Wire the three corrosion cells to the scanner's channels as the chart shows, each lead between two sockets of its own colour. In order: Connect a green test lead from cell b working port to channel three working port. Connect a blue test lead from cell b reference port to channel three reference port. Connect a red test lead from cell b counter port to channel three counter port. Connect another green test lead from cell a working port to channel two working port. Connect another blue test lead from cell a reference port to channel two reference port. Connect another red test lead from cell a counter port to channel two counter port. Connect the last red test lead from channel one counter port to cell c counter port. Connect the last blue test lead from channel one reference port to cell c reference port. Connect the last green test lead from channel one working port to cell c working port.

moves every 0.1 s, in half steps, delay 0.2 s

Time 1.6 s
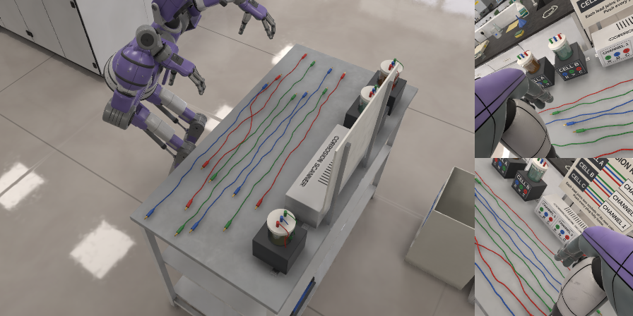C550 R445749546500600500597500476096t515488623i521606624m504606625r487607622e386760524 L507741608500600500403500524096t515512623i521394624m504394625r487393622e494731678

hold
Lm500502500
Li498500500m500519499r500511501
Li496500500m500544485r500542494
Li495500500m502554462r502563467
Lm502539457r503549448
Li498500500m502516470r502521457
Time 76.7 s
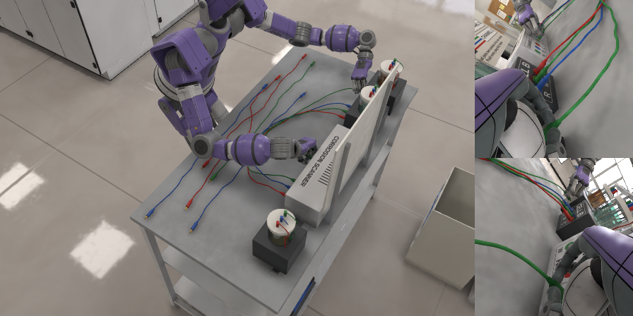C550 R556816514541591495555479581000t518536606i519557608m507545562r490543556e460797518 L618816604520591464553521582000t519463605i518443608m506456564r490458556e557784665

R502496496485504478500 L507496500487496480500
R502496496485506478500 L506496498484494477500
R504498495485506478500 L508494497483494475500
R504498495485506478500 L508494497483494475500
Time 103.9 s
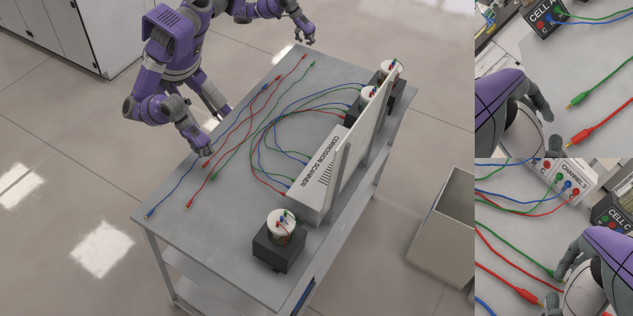C550 R452809518496600493583499444009t518530606i518564608m506543574r490540566e385801571 L564808683505600506418500558009t518471606i518436608m506456574r490460566e493798733

hold
hold
hold
hold
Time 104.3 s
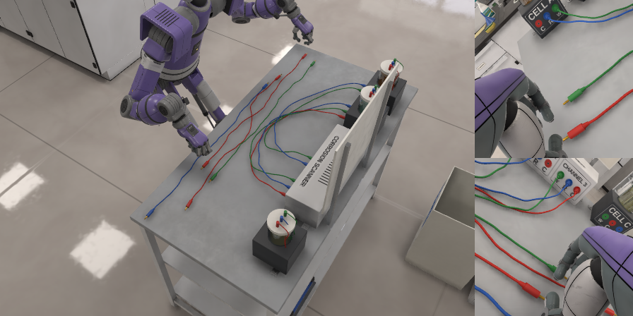C550 R452809518496600493583500444009t518530606i518564608m506543574r490540566e383801572 L564809683504600506418500558009t518471606i518436608m506456574r490460566e492798734

hold
R507518500 L503518493
R514536500 L505536487
R519552499 L508552480
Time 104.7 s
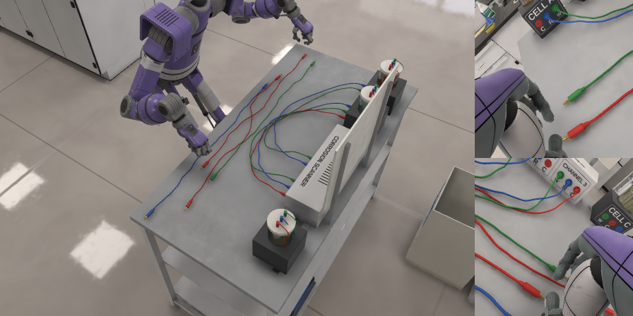C550 R451809518496600493583500444009t518530606i518564608m506543574r490540566e383801572 L563809683504600506418500558009t518471606i518436608m506456574r490460566e492798734

R522560500 L509560477
R517558500 L507558481
R513552501500500500500 L504552488
R507538500 L501538494
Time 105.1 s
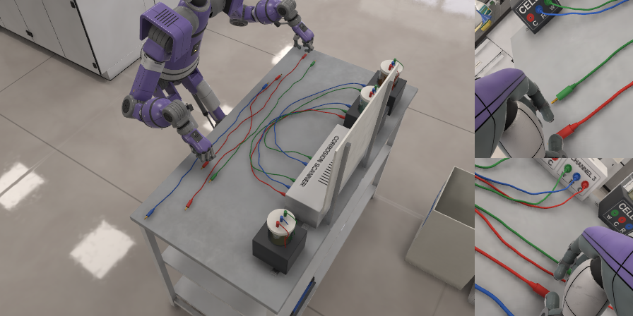C550 R455819518496600493583500444009t518530606i518564608m506543574r490540566e385803575 L565819680504600507418500558009t518471606i518436608m506456574r490460566e489801731

R503528501 L501528497
R500512500 L502514499
Li499499501
Ri499501501
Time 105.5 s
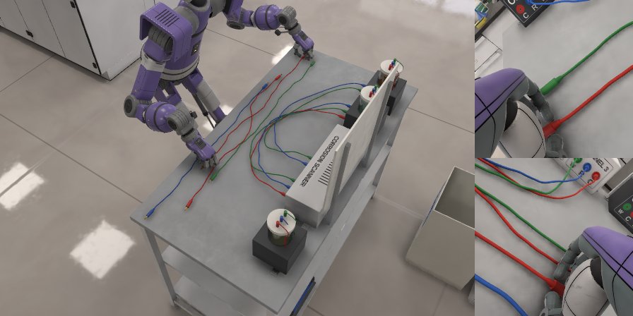C550 R457827518496600493583500444009t518530606i518564607m506543574r490540566e385805578 L565827678505600506418500558009t518471606i518436607m506456574r490460566e486803729

Rt499499501 Li499498502
Rt500502501i500499502 Lt500498501i500501502
R500506500t500504500i500496501 Lt500495501i500503502
Rt500504500 Li500504501
R498506501t500503500i500496501 L498506501i500504501
R498502501t500502500i500496501 L498504501t500498500i500504501
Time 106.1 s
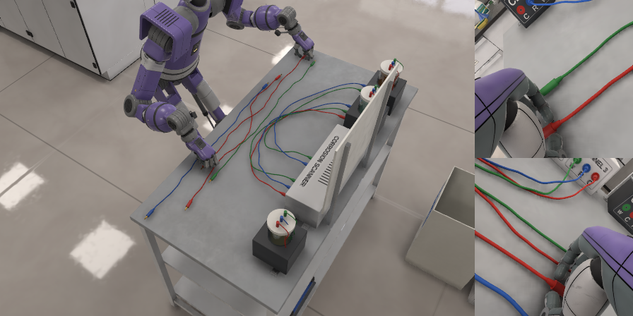C550 R457827518496600493583499444007t518531606i518563607m506543574r490540566e385805579 L566827678505600506418501558006t517469606i518438607m506456574r490460566e486803729

R498500501 L498500501i500504501
R499496503t500502500i501495500 L497496499t500499498i500503499
R502486506t500498500i500499500 L495486496t501490494i502510494m500500498r500500498
R506472508500498500500t501507496i502492495m500500499r500500499 L494472492500502500500t503482488i504516488m500500497r500500497
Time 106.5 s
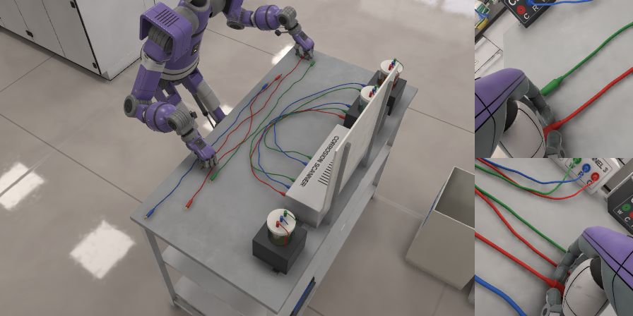C550 R457827518496600493583499444002t518535606i518560608m506543574r490540566e385805578 L566827678505600506418500558001t517466607i518441608m506456574r490460566e487803729

R513458508499490498500t502517490i503484490m500500497r500500497 L497458485497510499500t503481488i504517487m500500497r500500497
R521448510501478497500t503522486i504480486 L499448477496520498500t503480488i504519487m500500497r500500497
R532436505499468496500t503520488i504481487m500500497r500500497e512480451 L506438469492530496500t503481490m500500497r500500497
R543426500499460491500t503520488m500500497r500500497e521476438 L514428459489540495500m500500497e560478503
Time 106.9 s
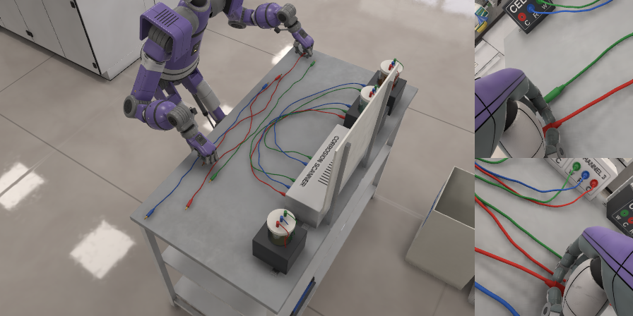C550 R458822520497600493585499447000t518536605i519557607m506543573r490540565e385804576 L565822676505600505420501560000t518463604i519443606m507456571r490460563e489802730

R554424495499452491500m500500497e529466425 L524422453489546495500t503481489m500500497r500499497e575472497
R558426490499450491500m500500497r500500497e537460422 L531426450489548495500
R559430484499454491500 L536428449488546493500i504520486m500500497r500499497
R556442483499460491500i505480486m500500497r500501497 L536442454489540495500
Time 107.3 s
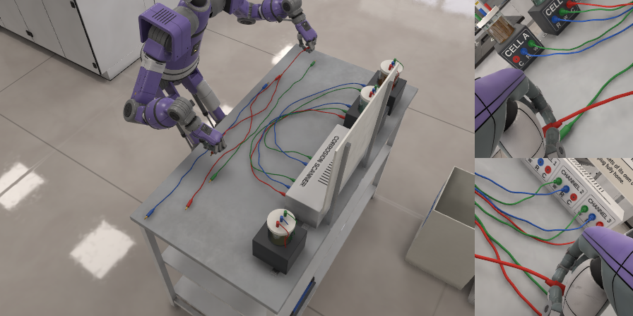C550 R467807520504600492596494473000t518537605i519557607m506543569r490540561e389799563 L567808668509600498439507579000t518463605i519443607m507456567r490459559e501797731

R549452484499466491500 L532452461491534497500
R539462486500472493500m500500497r500501498 L528462469491526497500m500499498r500499499
R520480491499484496500 L515478483493514497500
R507492496 L506492494497506499500
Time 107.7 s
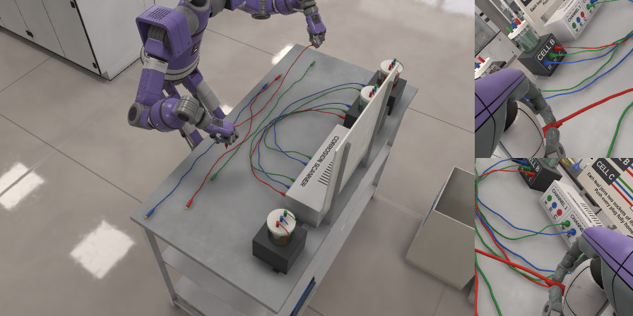C550 R480794517512599493599489504000t518537605i519557607m506543565r490541557e398790549 L575794657510599488467515593000t518463605i519443607m507456564r490458557e518789728

Rm500501499r500502499
hold
hold
hold
